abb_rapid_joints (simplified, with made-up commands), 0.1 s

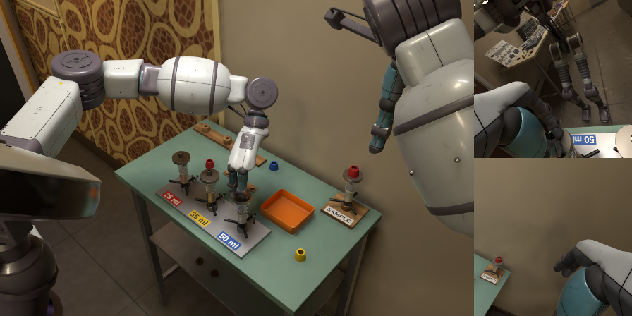R joints 114 36 -47 107 67 -116 55, 679 -143 545, 0 0 -100, 100 0 0, 119, tips 21 -13 152, 30 130 154, 6 130 155. L joints 118 47 -102 91 131 -92 -105, 643 219 175, -2 -1 -100, 83 56 -3, 0, tips 24 -48 153, 34 -69 155, 8 -67 153. Torso joints 479. Base. Camera 120 -386 934, 50 59 -63, 75 -66 -2
T_ROB_R: MoveAbsJ [114.5,36.4,-46.6,107.1,66.7,-115.6,54.5], v10, fine, tool0;
T_ROB_R: g_MoveTo 119.0;
T_ROB_R: Set_thumb [21.3,-13.5,151.9];
T_ROB_R: Set_index [30.0,129.6,153.6];
T_ROB_R: Set_middle [5.7,130.3,154.5];
T_ROB_L: MoveAbsJ [117.9,47.3,-101.8,90.7,130.5,-91.6,-105.5], v10, fine, tool0;
T_ROB_L: g_MoveTo 0.0;
T_ROB_L: Set_thumb [23.8,-47.6,152.7];
T_ROB_L: Set_index [34.1,-69.1,155.0];
T_ROB_L: Set_middle [8.4,-66.6,153.1];
Set_torso [478.7];
Set_base [0.0,0.0,0.0];

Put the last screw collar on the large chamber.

T_ROB_R: MoveAbsJ [114.3,36.4,-46.7,107.2,66.6,-115.5,54.6], v10, fine, tool0;
T_ROB_R: Set_thumb [21.3,-13.4,152.0];
T_ROB_L: MoveAbsJ [118.9,41.2,-103.8,89.0,125.4,-103.5,-124.3], v300, fine, tool0;
T_ROB_L: Set_thumb [21.4,-52.0,151.3];
T_ROB_L: Set_index [32.6,-64.7,152.9];
T_ROB_L: Set_middle [8.6,-65.6,152.4];
